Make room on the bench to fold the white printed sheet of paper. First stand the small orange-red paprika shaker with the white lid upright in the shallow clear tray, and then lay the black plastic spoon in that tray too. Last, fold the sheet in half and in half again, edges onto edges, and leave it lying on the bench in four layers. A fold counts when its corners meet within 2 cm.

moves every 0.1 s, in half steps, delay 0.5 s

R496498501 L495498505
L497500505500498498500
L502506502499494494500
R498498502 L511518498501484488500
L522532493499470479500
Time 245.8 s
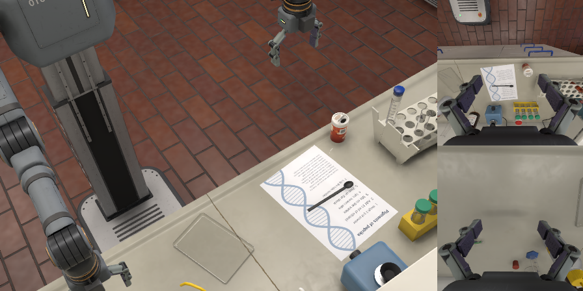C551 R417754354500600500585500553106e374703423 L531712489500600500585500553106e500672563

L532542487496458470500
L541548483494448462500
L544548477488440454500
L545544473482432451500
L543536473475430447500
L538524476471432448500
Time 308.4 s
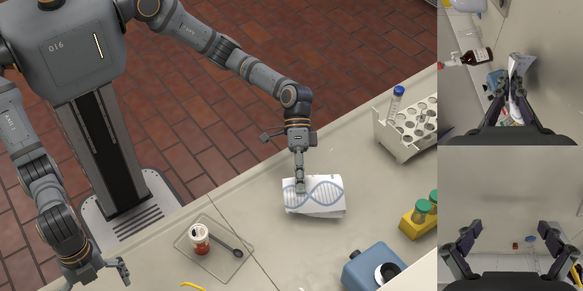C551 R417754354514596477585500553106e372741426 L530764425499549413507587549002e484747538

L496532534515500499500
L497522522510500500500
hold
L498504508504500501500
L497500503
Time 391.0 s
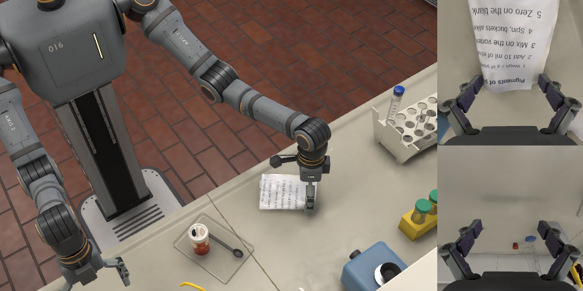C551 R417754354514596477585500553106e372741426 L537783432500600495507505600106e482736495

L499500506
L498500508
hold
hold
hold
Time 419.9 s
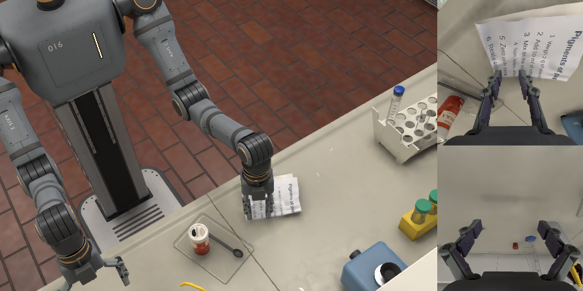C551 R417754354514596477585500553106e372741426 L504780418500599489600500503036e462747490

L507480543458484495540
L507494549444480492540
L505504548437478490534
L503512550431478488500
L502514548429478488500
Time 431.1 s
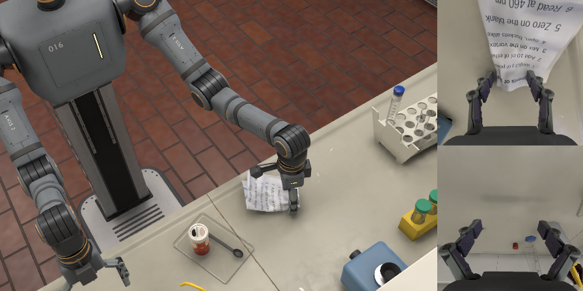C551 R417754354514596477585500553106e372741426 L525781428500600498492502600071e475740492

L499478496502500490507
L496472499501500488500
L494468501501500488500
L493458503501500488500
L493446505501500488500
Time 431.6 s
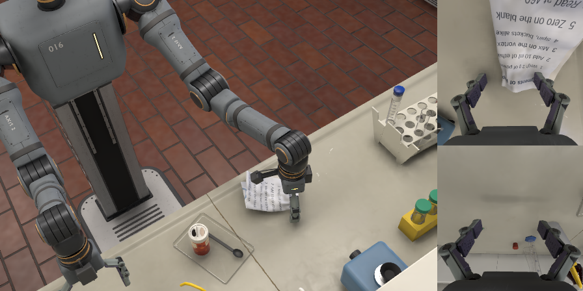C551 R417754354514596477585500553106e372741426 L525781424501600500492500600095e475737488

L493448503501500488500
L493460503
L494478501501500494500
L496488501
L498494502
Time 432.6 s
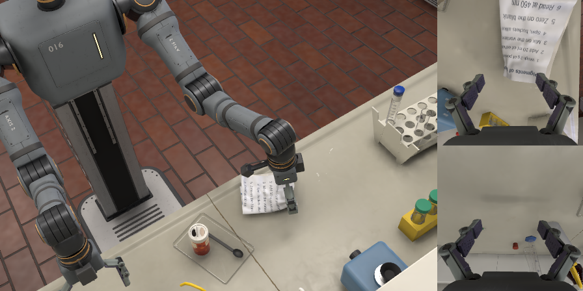C551 R417754354514596477585500553106e372741426 L523769424514599501492500600100e471739487

R498462502e500460498 L500462502e501458496
R500444502e502444498 L497444503e501442496
R497440503e502440498 L497440503e501438496
R497444503e502442498 L497444503e501440496
R498460502e500456498 L498460502e501452496
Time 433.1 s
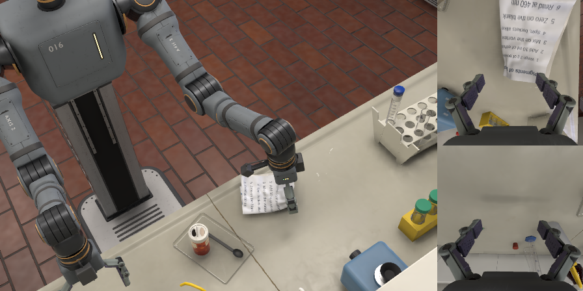C551 R417754354514596477585500553106e372741426 L524768424514599501492500600100e471739487

R500478502 L498478502
hold
hold
hold
hold
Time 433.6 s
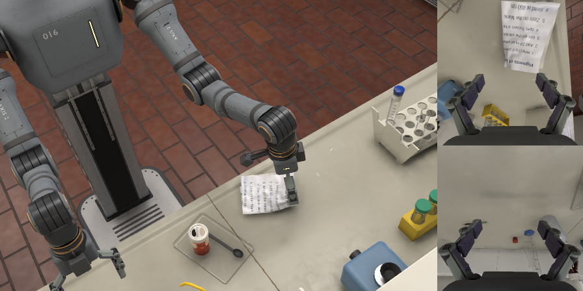C551 R417743354514596477585500553106e372731426 L524758424514599501492500600100e471729487

L497498503502512500460
R498498502 L497500503502526502460
L497502505503544503460
L497504505503558505460
L494506507505570505460
L494506507505576505460
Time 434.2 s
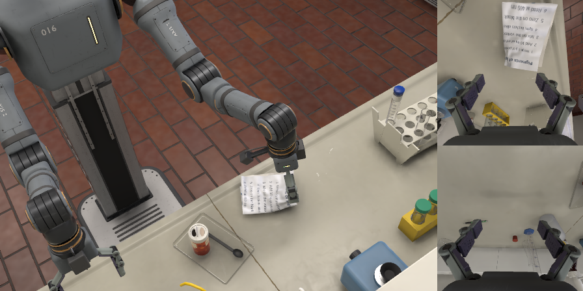C551 R417742354514596477585500553106e372728426 L523756424514599501492500600100e471726487

L494506507505576505463
L494504507505574505500
L494506507505574505500
L494506507505576505500
L494506507505576505500
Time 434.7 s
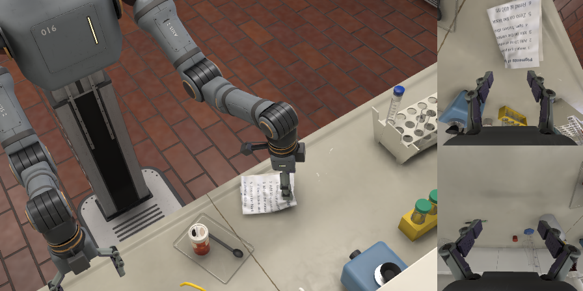C551 R417742354514596477585500553106e372728426 L523757425512599499523498597062e472727488

L494504507505576505500
L494504507505576505500
L492506506505574507500
L492512506505566505500
L495518505503552505500
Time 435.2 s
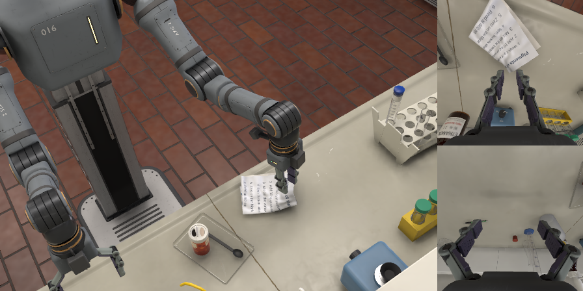C551 R417742354514596477585500553106e372728426 L522759426507600498571497570026e473728490

L497530505502534502500
L497540503
L497546503
L498544502
L498540502
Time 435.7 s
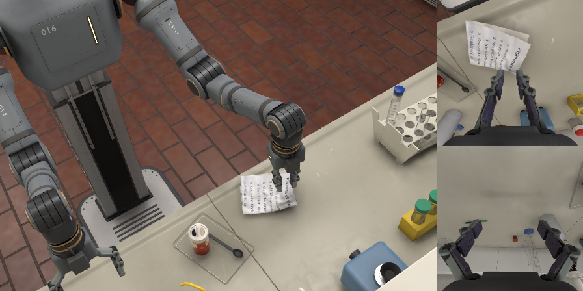C551 R417742354514596477585500553106e372728426 L521761427501600499597499523026e474727490

L498536502
L498532502
L498528502
L498524502
L497522503
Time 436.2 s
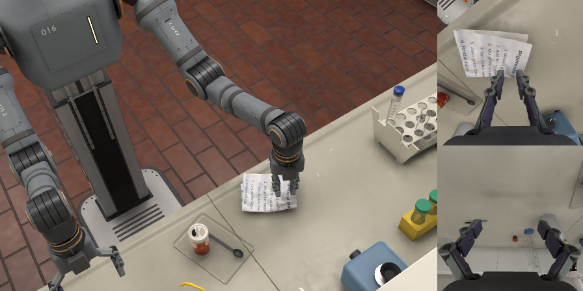C551 R417742354514596477585500553106e372728426 L521769427500600500600500509026e473728491

L497518503
L500514502
L500510502
L500508502
hold
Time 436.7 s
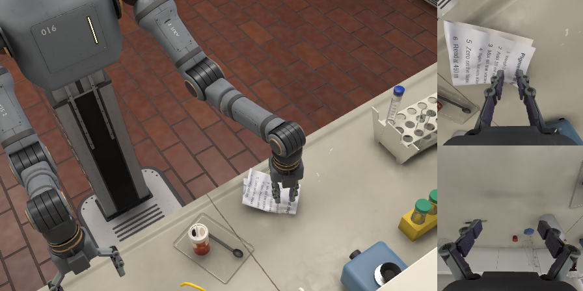C551 R417742354514596477585500553106e372728426 L521776427500600500600500509026e472730492

hold
hold
hold
hold
hold
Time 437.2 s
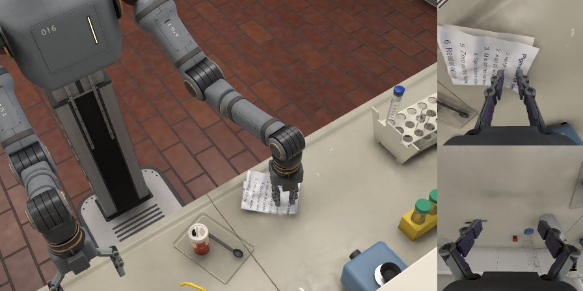C551 R417742354514596477585500553106e372728426 L521780427500600500600500509026e472730492

L500502500
L504502499
L512502494
L518502492
L523502489
L523502489
L523502489
L521502488500500498500
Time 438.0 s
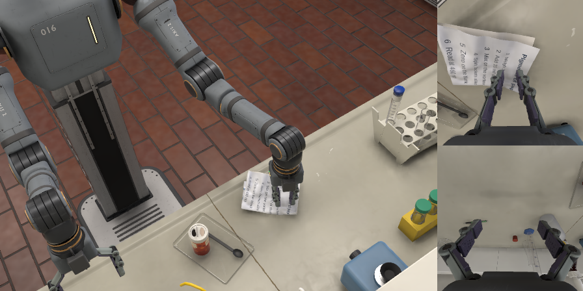C551 R417742354514596477585500553106e372728426 L522780427500600500600500509026e472729491

L519498490
L516492491
L511484496
L506474501500500500524
L497464514
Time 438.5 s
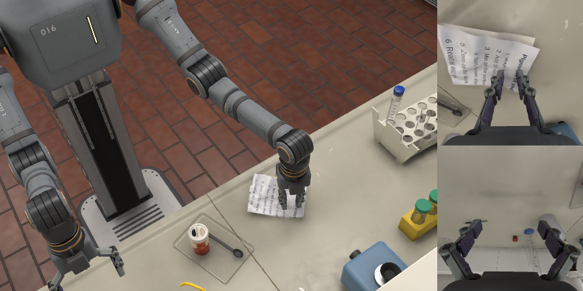C551 R417742354514596477585500553106e372728426 L526780424499600500600501509026e475722487

L492454525
L489446539
L490442545
L491450541
L491462531
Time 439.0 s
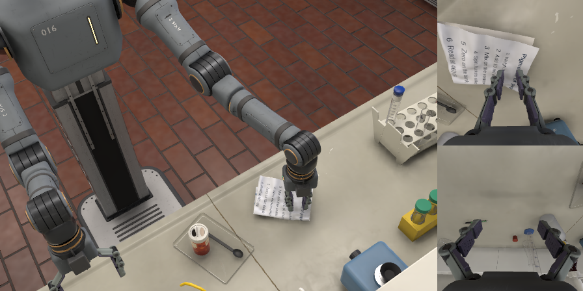C551 R417742353514596477585500553106e372728426 L529778422500600500600500509026e477719485

L496476520
L497486512500500500500
hold
hold
hold
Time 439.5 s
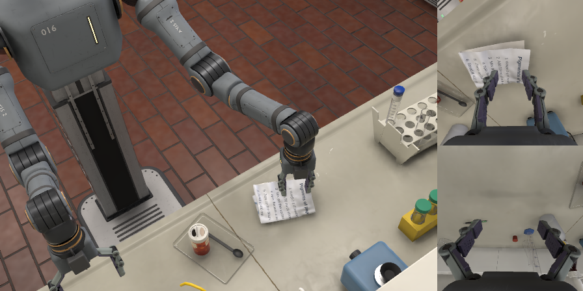C551 R417742354514596477585500553106e372728426 L528768429500600500600500509050e477725491

hold
hold
L487500503500500500512
L472502504500498498500
L449506507500496498500
L432508509501494496500
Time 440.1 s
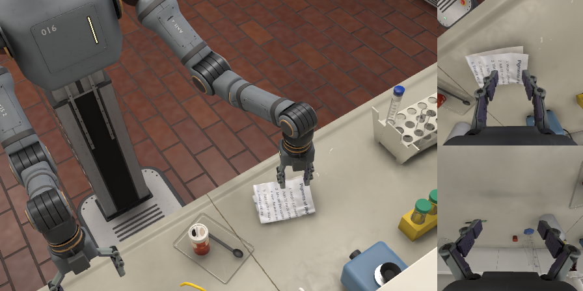C551 R417742354514596477585500553106e372728426 L527765431500600500600500509050e477726493

L422510511501492496500
L420512511501492496500
L428516508501492496500
L439520509
L460526505500496498500
L476530505
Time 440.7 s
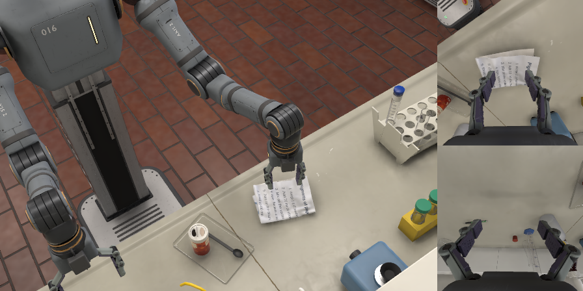C551 R417742354514596477585500553106e372728426 L518767432502600500599498512062e471734496

L491534502
L497536503500500498500
L500532502
L498526502
L498520502
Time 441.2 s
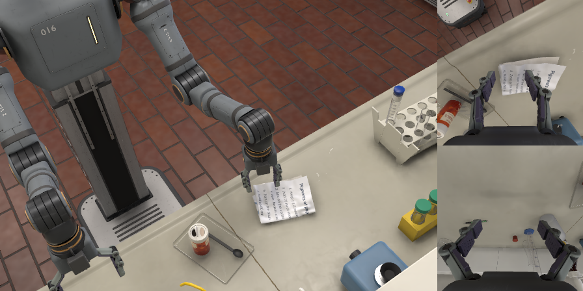C551 R417742354514596477585500553106e372728426 L507771433505600500599495516062e462740498

L498516502
L500510502
L500506502
hold
L498500502
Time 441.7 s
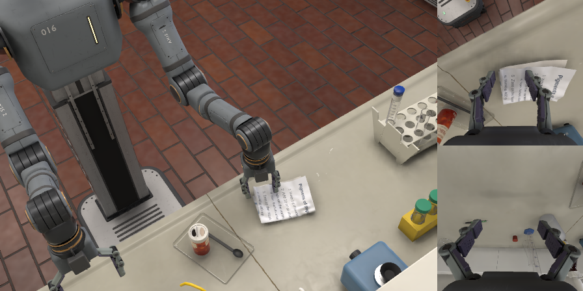C551 R417742354514596477585500553106e372728426 L506778433506600501599494516062e460742499

hold
hold
hold
L500498502500500502496
L498498502
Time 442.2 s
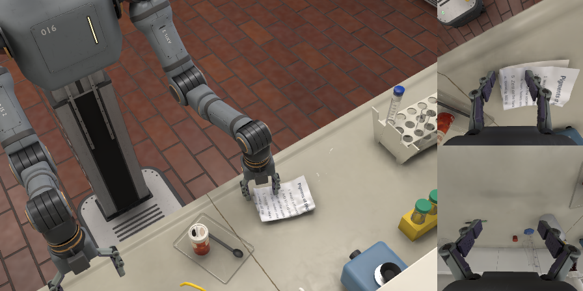C551 R417742354514596477585500553106e372728426 L506780433506600501599494516062e460742500

L496498501500500502493
L494496501500500500500
L492496500500500500496
L492496500500500498494
L492498500500500498493
L494498501
L493496503500500500496
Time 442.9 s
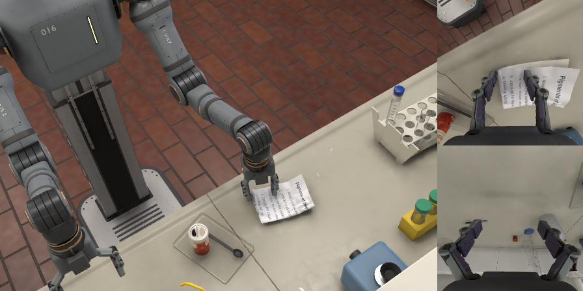C551 R417742354514596477585500553106e372728426 L506780433505600501599495516054e460742500

L493496503
L493498503500500498500
L494498501
hold
L498498502
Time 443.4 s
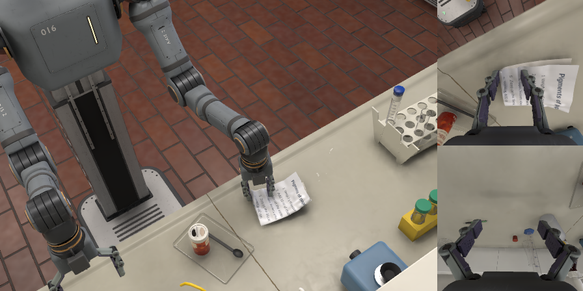C551 R417742354514596477585500553106e372728426 L505780433505600501599494516044e458742499

hold
hold
hold
L500498502498500508500
L500500502497500514500
